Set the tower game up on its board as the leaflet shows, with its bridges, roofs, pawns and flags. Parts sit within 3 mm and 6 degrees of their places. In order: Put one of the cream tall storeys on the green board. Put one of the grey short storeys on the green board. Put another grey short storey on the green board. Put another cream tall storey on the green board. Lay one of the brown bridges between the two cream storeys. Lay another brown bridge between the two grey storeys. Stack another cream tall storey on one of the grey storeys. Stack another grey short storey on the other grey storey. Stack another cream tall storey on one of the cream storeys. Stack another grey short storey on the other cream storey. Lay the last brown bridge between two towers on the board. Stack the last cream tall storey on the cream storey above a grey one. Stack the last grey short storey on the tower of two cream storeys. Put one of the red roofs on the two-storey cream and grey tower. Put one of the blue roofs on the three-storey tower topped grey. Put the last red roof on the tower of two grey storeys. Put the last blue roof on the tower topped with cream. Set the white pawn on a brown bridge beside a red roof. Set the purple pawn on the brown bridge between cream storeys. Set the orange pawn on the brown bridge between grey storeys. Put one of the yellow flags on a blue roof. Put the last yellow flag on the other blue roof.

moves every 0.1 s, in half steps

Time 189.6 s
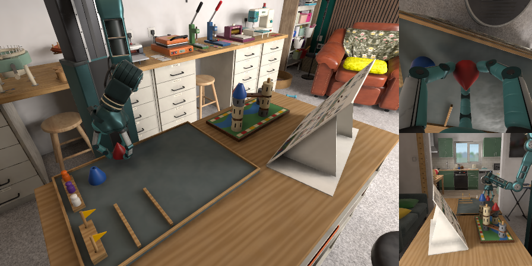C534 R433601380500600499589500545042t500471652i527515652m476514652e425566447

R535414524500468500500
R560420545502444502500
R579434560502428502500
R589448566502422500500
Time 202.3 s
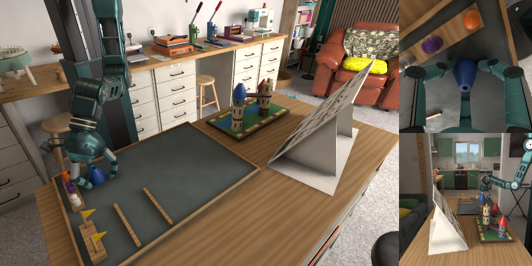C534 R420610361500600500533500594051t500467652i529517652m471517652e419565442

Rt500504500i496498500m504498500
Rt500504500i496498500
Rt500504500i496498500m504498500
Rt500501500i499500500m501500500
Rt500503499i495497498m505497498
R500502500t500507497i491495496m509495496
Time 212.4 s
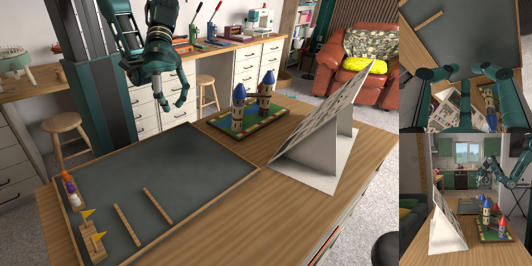C534 R472565380509599488528509596027t500478652i519511652m481511652e442559437

R400524419506526508500
R400526417508524508500
R400530417508524506500
R400532417508524504500
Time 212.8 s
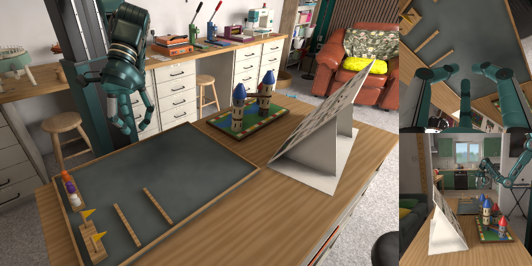C534 R450571363503600493544505589027t500478652i519511652m481511652e435557428

R398536419506524504500
R398542421506524502500
R402548423504524502500
R415554430502520502500
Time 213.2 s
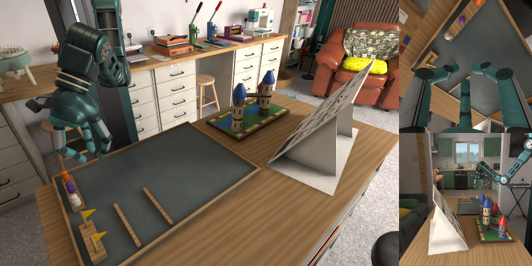C534 R428580346501600499560500580027t500478652i519511652m481511652e427553418

R431560441500516502500
R456552462500510500500
R479538483500506500500
R494522494
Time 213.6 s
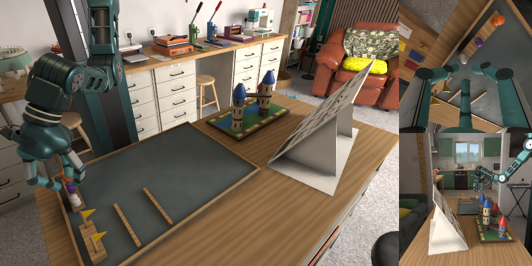C534 R417591337501600501566498575027t500478652i519511652m481511652e422550413

R500512498
hold
hold
hold
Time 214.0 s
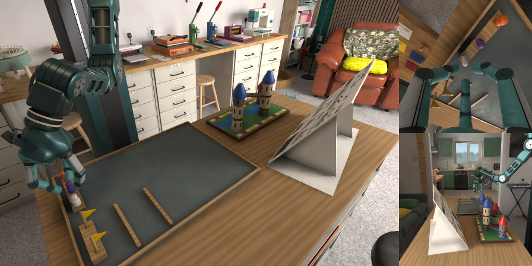C534 R417592337501600500566499575027t500478652i519511652m481511652e422550414

R500512500
R500526500498500502500
R500540500
R502546498
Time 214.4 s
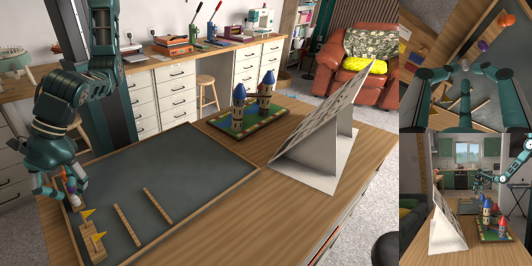C534 R417597337500600500566500575027t500478652i519511652m481511652e422551415

R500538500
R500524500
hold
R500502500
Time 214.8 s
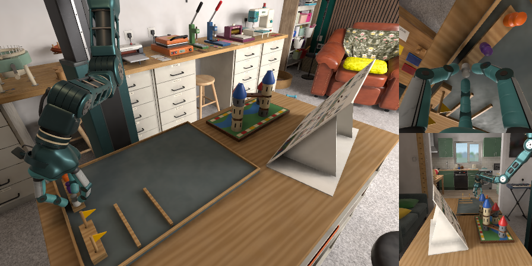C534 R417603337500600500566500575027t500478652i519511652m481511652e422552416

hold
Rt500505500i496498500m504498500
hold
Rt500505500i496498500
Rt500505500i496498500m504498500
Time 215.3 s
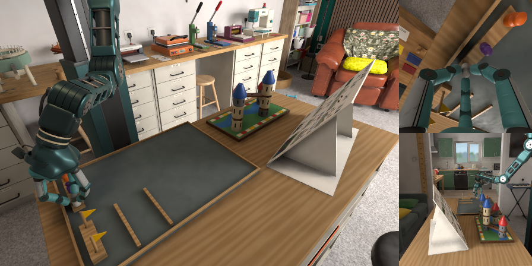C534 R417603337500600500566501575019t500483652i515509652m484509652e422552416

Rt500505500i496498500m504498500
Rt500505500i496498500m504498500
Rt500505500i496497500m504498500
Rt500501499i498499499m501499499
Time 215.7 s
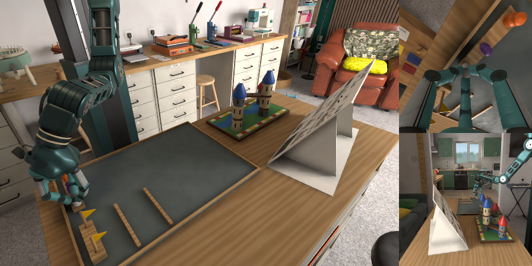C534 R417603337500600500566501575011t500488653i513507653m487507653e422552416

Rt500504498i494497497m505497497
Rt500507496i490494494m510495494
Rt500509496i489494494m511494494
Rt500508496
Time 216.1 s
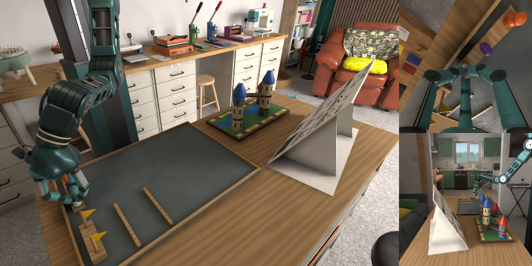C534 R417603337500600500566501575010t500488652i512507652m488507652e422552416

hold
hold
R500490500
R502478502
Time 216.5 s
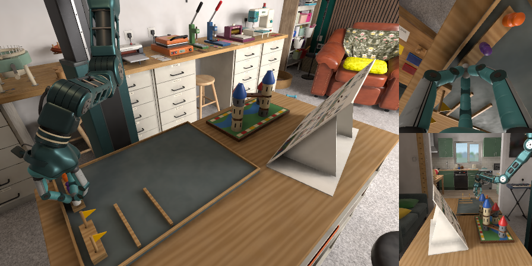C534 R417602337500600500567501575009t500489652i512507652m488507652e422552416

R504456506500498500500
R511436518500494500500
R528424543498488500500
R545422568498480500500
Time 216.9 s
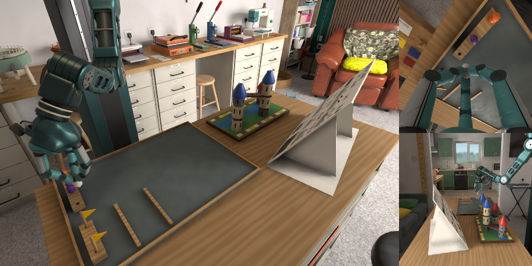C534 R421588343500600498562502579009t500489652i512507652m488507652e423553418

R560432587498474498500
R569444597496472498500
R575456603496470498500
R579464602498468498500
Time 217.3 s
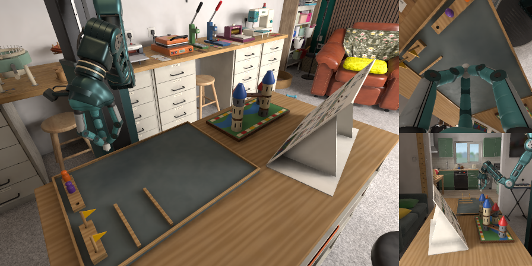C534 R434577361501600494546505589009t500489652i512507652m488507652e427560431

R583472600498466498500
R585476600496466496500
R589478600496468496500
R591480596498468496500
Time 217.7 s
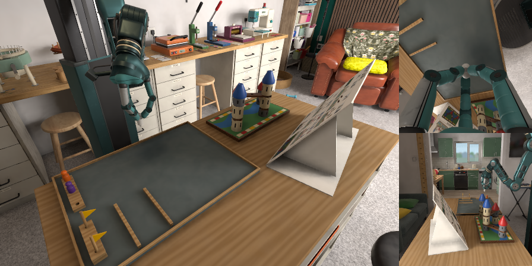C534 R454571385505599490521509597009t500489652i512507652m488507652e431564443

R595482594500466494500
R598484591500466494500
R600488587500466494500
R602490587502466496500
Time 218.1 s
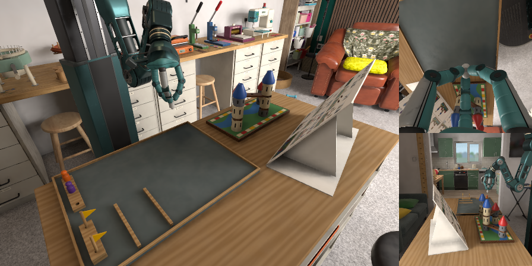C534 R475567404510599491496510599009t500489652i512507652m488507652e436565450

R602492583504466496500
R604494581504466498500
R608496579504466498500
R610498579504466500500
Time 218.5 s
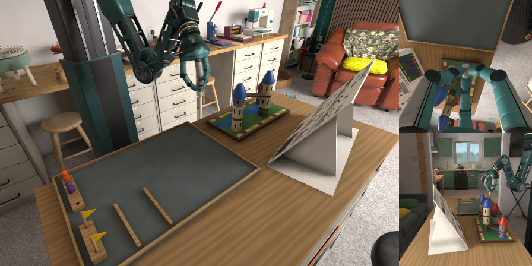C534 R497566421513599495472508596009t500489652i512507652m488507652e445562454

R612500575504468502500
R616502573504468504500
R619504570504466506500
R621506568504466508500
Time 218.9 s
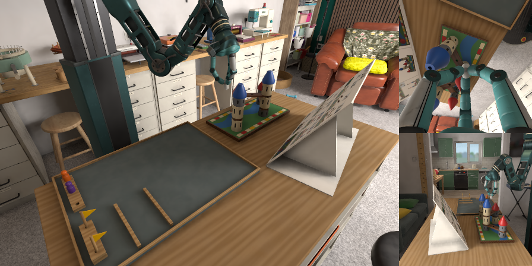C534 R522567437508600500449504586009t500489652i512507652m488507652e459557458

R621508562504468510500i489495494
R615512559504470510500
R598518549504474508500
R576524538502480508500
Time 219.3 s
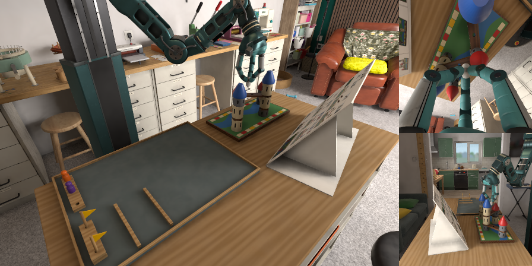C534 R544570448499600504433497574009t500488652i511507652m488507652e474546462

R545526522502488504500
R518526509502494502500
R504518502
R502510500
